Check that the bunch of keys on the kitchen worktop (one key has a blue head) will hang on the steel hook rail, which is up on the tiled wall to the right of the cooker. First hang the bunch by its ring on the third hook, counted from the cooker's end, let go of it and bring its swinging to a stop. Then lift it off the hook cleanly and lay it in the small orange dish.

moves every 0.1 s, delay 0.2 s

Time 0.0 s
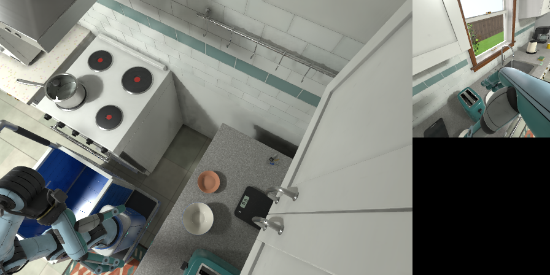C572 R444674235569572507505504400114t518487647i525624648m505625649r485625645l467623622e339713215

hold
Rm500498500
Ri497500500m500477498r500488501l500497501
Ri495500500m500448482r500451492l502474508
Ri494500499m502435454r502430465l507437495
Rm503453449r503440437l509428462
Rm502479463r503471444l505454445
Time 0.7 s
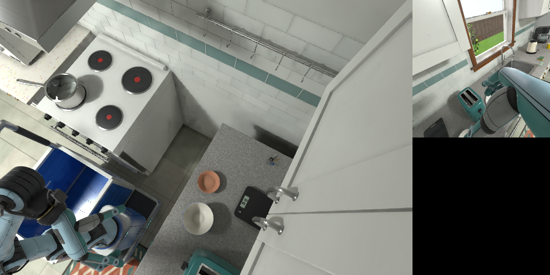C572 R444674235569572507505504400099t518487647i521623648m504585640r485592643l468607628e339713215

Rm501495485l502486455
R500500500m500498492l500502483
Rt500502501i499503499m500500494r500500498l501500498
R512504507l501500498
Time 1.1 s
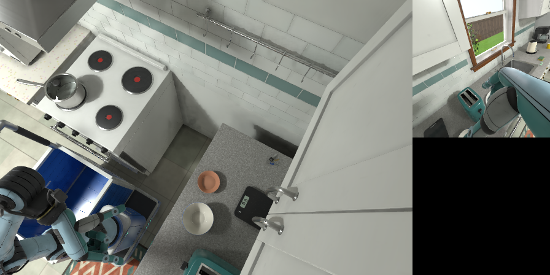C572 R444674235569572507505504400080t518487647i519619649m507552593r488547580l474546575e339713216

R530509517500499500500t500501500i499501500l500500497
R547516528t500502501
R555520532499499500500t500502501l500500498
R557523533499498499500t500504501i500499500r500500499
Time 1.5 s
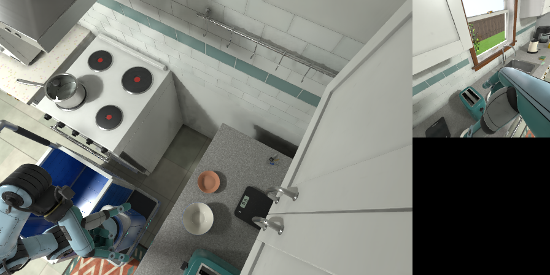C572 R449676238569572507506504400079t518489647i518620649m507552588r488547579l474547572e341713217

R557525533t500510502i500493502m500500499r500501498l501500498
R556527533500498499500t500501500i500499500m500500501r500501500l501500500
R555529533t500502500i500498500
R554532533500498499500t500501499m500500501r500500501
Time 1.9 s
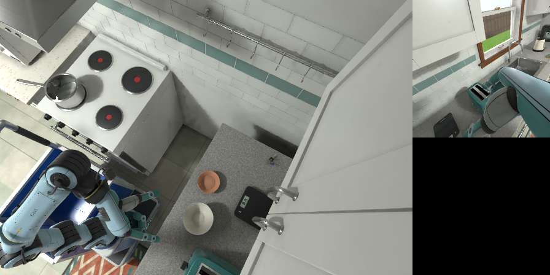C572 R467683249569572508508503400070t518496649i518617650m507552588r488548578l475547570e351712225

R553533532500498499500
R552535532t500502499i500504498
R552536531500498499500t500503500i500504498
R551538531500498499500t500504500i500501498
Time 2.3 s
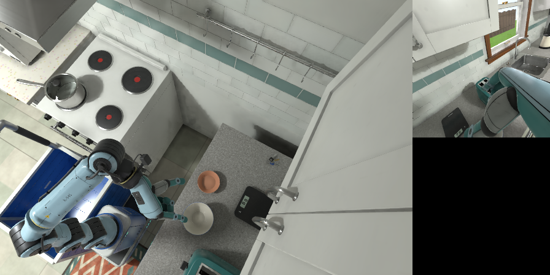C572 R485694261569572509509503400066t518497648i518611651m507552589r488548579l475547571e362712233

R550540530499498500500t500508501i500501500m500500498r500500499l500500499
R548542530499498500500t500518501i500488501m500500496r500500496l500500497
R547542529t500501500i500506499m501500500r500500499l500499500
R547544529500497499500t499499499i500504498m500500502r500500501l500500501
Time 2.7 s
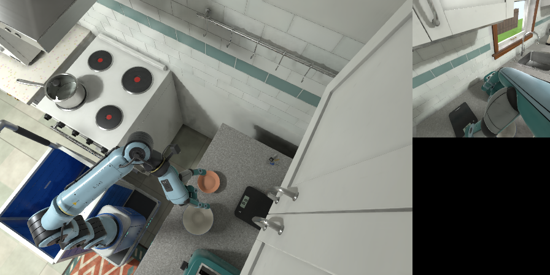C572 R502707271569572510511503401061t518503649i518612651m507552588r488548578l475547571e373714240

R546545528t499496499i500504497m500500502
R545546528500497499500t500501499i500494498
R544547528t500504500i500491500
R544548527500498499500t500504500i500495500
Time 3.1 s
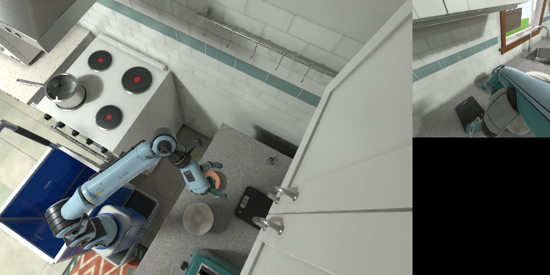C572 R517721281569571511514502401057t517506648i518611650m507552588r488548578l474546571e384718247

R543549526500498499500t500504500i500494500
R543550525t500504500
R542550525499498499500t500504500i500495500
R541551525499498499500t500504500i500495500
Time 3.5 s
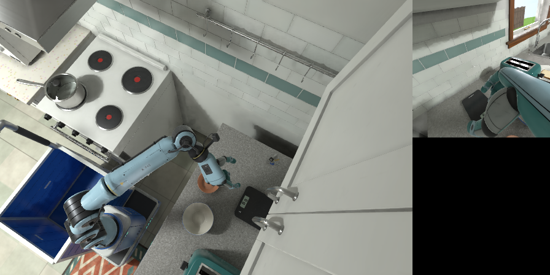C572 R532737290569571512516502401048t518511648i518602649m507552588r488548579l474547571e395723254

R541552525499497500500t500504500i500495500
R541552524t500504500i500495500
R540552523500498499500t500504500i500495500
R540553522500498499500t501508499i501491499m500500499r500500499l501500499
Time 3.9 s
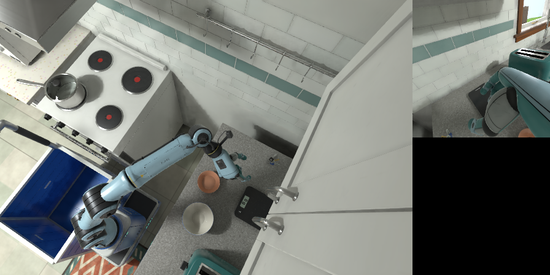C572 R546754299569571513518501402041t518516648i518597649m507552588r488548579l474547571e406730261

R540554522500498499500t501521497i502479497m500500496r500500497l501500497
R541554521500497499500t500499500i500499500m500500501r500500501l501500500
R540554521t499494501i499506501m500500502r500500501l500500501
R540553520500498499500
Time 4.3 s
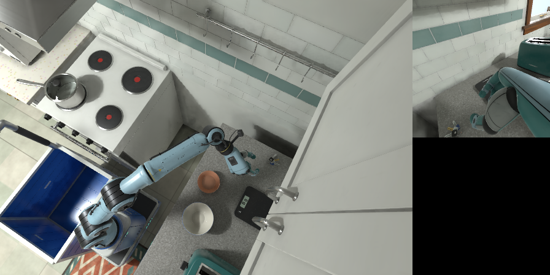C572 R559772306569571514520500402019t518529647i519581648m507552586r488548577l475547569e418739268

R541553520500498499500
R540551520t500499500
R538548518i500501500
R534542516
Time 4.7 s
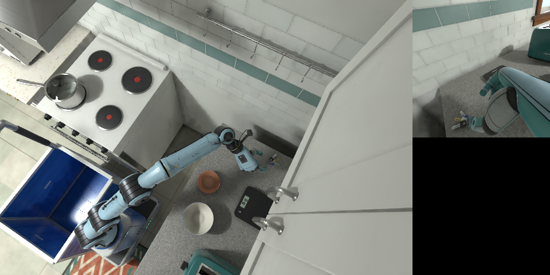C572 R572789313569571516522500402034t517519648i518591649m507552589r488548578l475547571e430752275

R530536513
R525530511
R522524509
R516518506
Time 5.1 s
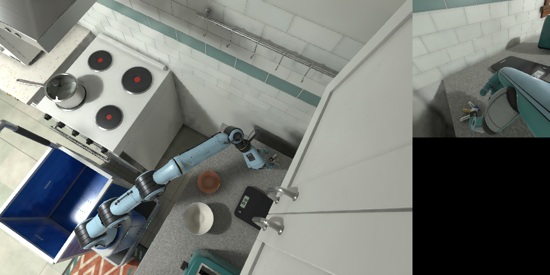C572 R584803319568571516523500403035t517519648i518592649m507552589r488548578l475547571e441769281

R510511504
hold
hold
hold
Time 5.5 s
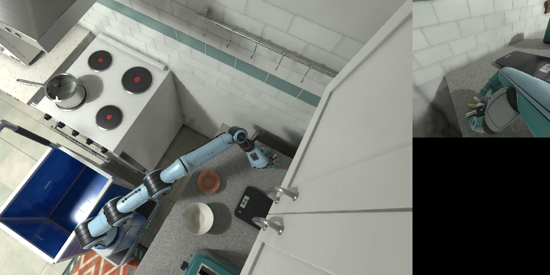C572 R589809321569571516523500403035t517519648i518592649m507552589r488548578l475547571e447780284

R500501499t500501500
R504504498t500503500i500498500m500500499
R508508496t501505500i501495500m500500497r500500497l500500498
R508512496500499500500t500503500i500497500m500500499r500500501l501500500
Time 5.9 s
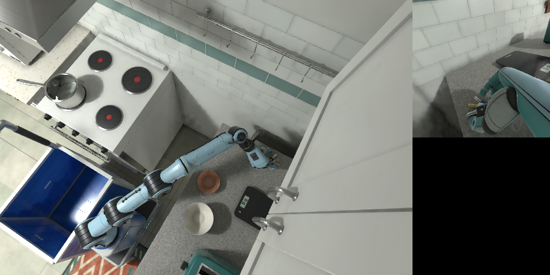C572 R589809321569571516523500403034t517520648i518592649m507552589r488548578l475547571e447780284

R505512497t500503500i500498500r500500501
R502507499t500499500m500500502l500500501
Rt500499500
R500501500t500499500
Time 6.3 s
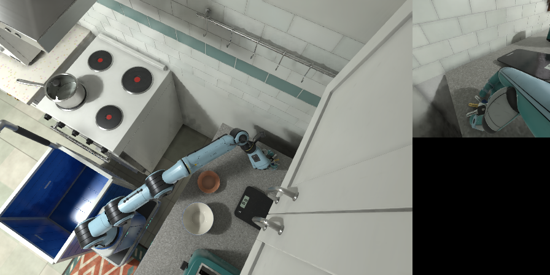C572 R591813320569571517524500403029t518524648i518589649m507552587r488548579l475546571e448782284

Rt500501500i500499500
Rt500505500i500495500
Rt499505500
Rt499505500i499495500
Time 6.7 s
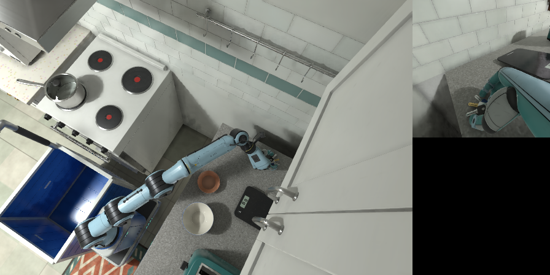C572 R591813320569571517524500403029t519523648i518588649m507552588r488548579l474546571e448782283

Rt499504500i500496500
Rt499504499i500496499m500500499r500500499l501500499
Rt500505499i501494499m500500496r500500496l501500497
Rt499505499i500495499
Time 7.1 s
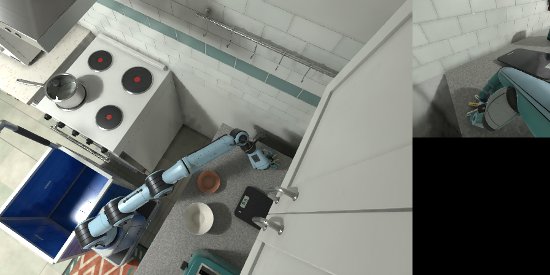C572 R591813320569571517524500403021t519528648i518583649m507552588r488548579l474546571e448782283

Rm500500496r500500496l501500497
Rt499502500i500499500m500500496r500500497l500501497
Rr500501497
R496500500499497502500t499502500i500498500
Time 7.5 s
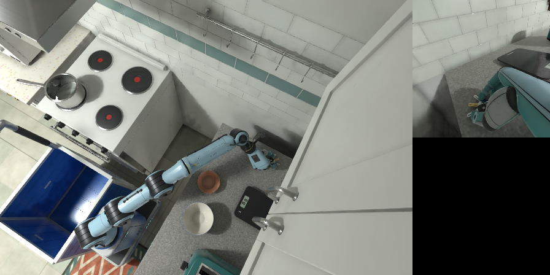C572 R591813320569571517524500403016t519531648i518579649m508552584r488548574l475547567e448782283

R488499500498490505500
R481499500497483508500t499502500
R476498499497479510500
R474498500496478511500
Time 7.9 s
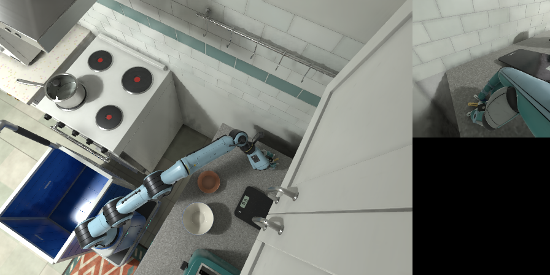C572 R589813320566573520529499404016t519532648i518580649m508552581r489548572l475548565e447779282

R473498501495478511500t499500500i500499500m500500501r500501501l500500501
R474499502494478511500r500500501
R475499501494478510500m500500502r500500502l500500502
R475499501493478510500t499499500i499500500m500500502
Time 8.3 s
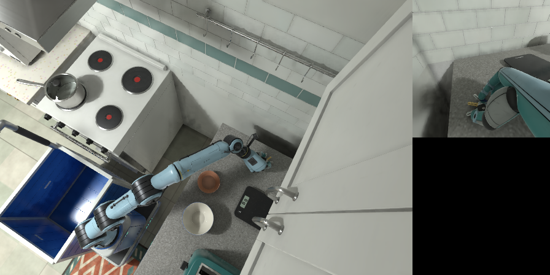C572 R580813321551581530552499414016t519532648i518580649m508552582r489549573l474548566e439763275

R475499502493478509500m500500503r499500502l501499502
R475499503492478509500
R475499503492478508500r500500502
R475499503491478507500m500500501l500500501
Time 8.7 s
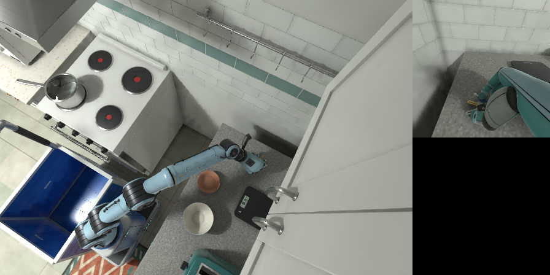C572 R571813321534588534571499430017t519532648i518581649m508551584r488548575l475547568e433754270

R474500504491478507500m500500501
R474500504490478506500
R474500504490478506500m500501501
R474500505490478505500
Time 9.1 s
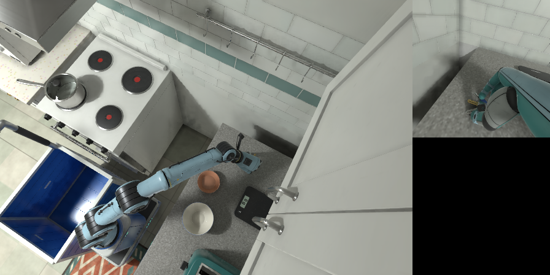C572 R562812322519593530586499450017t519531648i518581649m508551585r488548576l474547569e428748266

R474501505490478505500
R474501506490478504500
R473501506489478503500
R473502506489478503500r500500501
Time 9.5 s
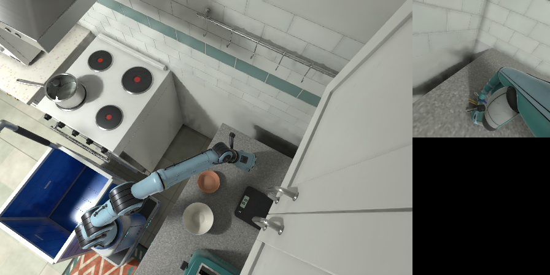C572 R553812323507597522596499473018t519531648i518582649m508552586r488548576l474547569e424743264

R472502506489478502500
R472502506489478501500t499500500
R472502506489479501500
R472503506489479500500
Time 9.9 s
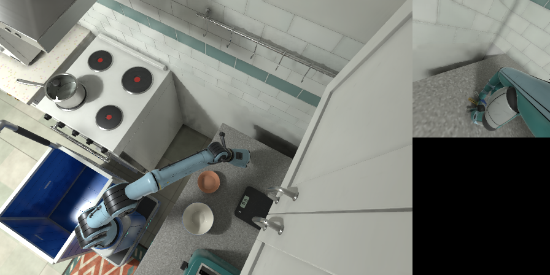C572 R544812325501599510600499498018t519531648i518582649m508552586r489548577l474547569e420739263

R471503506489479500500
R470503506489478499500
R470503506489478498500
R470503505489478497500t500499500i501498500m499500502r500499501l500500502
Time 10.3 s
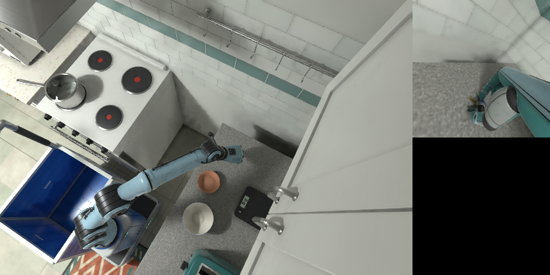C572 R535812326502600498598499522018t518531648i517582649m508552586r489548577l474547569e414735262

R469504505489478497500
R469504505489478496500
R468504505490478496500m500500501
R468504505491478495500i501497499
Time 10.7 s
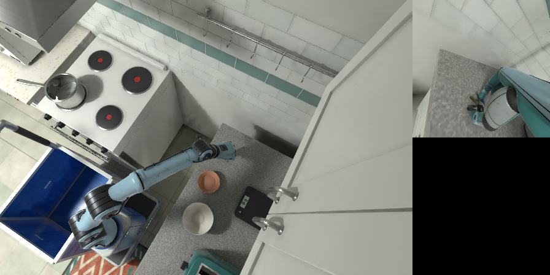C572 R526812327508599487589499546019t518531648i518583650m507552588r489548578l474547571e407731260

R468504504491479495500i501496499
R468504504491479494500
R468504504491478493500
R473504503493482494500
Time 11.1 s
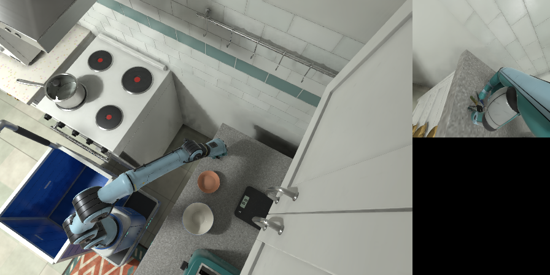C572 R516812328520596480575499567018t518530648i518581649m507552588r489547578l474547571e399727258

R483503502
R493503501498495499500
R498503500
Ri501497500
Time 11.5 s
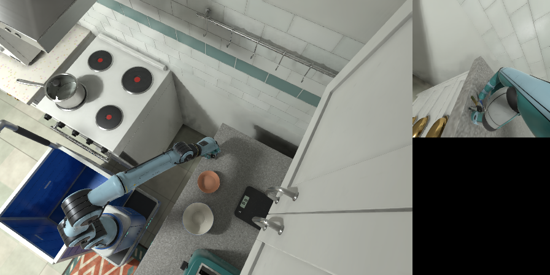C572 R508812329531592478561499579018t518530648i518581649m507552588r489547578l474547571e392724255

hold
R498503501i501498501
R490503505
R482502510
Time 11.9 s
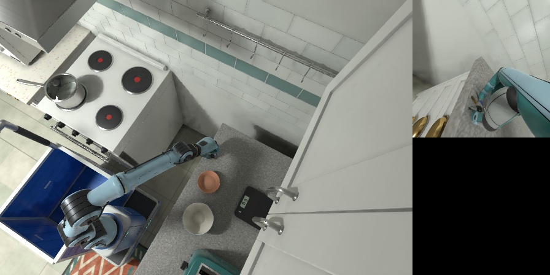C572 R508812329531592478560499580018t518530648i518580649m507552588r489547578l474547571e392724254

R480503511
R484503509i500499500
R490503506
hold
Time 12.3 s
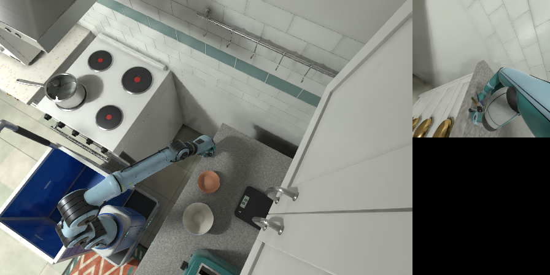C572 R503812332531592478560499580017t518530648i518580650m507552588r489547578l474547571e390723254

hold
Ri501500499
hold
Ri501501499
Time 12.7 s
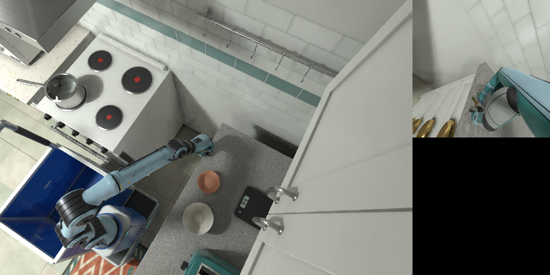C572 R502812333531592478560499580017t518530648i518579650m507552588r489547578l474547571e388723254

R500502500i500501500
R498502501
R498501501i500501501
R498499501
